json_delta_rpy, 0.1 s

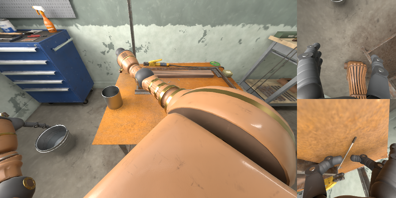R 787 -517 4, 22 -40 -89, 97 21 14, 17, tips 0 -18 128, 23 102 129, 0 17 130, -23 99 132. L 699 237 -6, 0 0 -100, 0 -100 0, 126, tips 0 76 145, 23 -74 147, 0 -74 147, -23 -74 147. Camera 105 -56 513, 47 -48 -74, -71 -70 0

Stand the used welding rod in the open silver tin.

{"right": {"grip": 0.08, "thumb": {"thumb_x": 0.0, "thumb_y": 2.1, "thumb_z": -0.1}, "middle": {"middle_x": 0.0, "middle_y": -2.6, "middle_z": -0.1}, "ring": {"ring_x": 0.0, "ring_y": -0.5, "ring_z": 1.4}}}
